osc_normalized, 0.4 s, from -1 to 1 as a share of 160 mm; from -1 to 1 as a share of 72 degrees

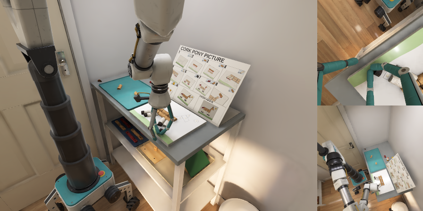R 234 -423 29, 0 0 -100, 96 27 0, 22, tips 0 -38 200, 7 3 200, -6 3 200. Base. Camera -180 -805 532, 61 57 -55, 68 -73 0

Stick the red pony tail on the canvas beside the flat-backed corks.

[0.103, 0.035, 0.001, 0.000, 0.000, 0.000, 0.75, 0.000, 0.000, 0.000, 0.000, 0.000, 0.000, 0.000, 0.000, 0.000, 0.000, 0.000, 0.000]
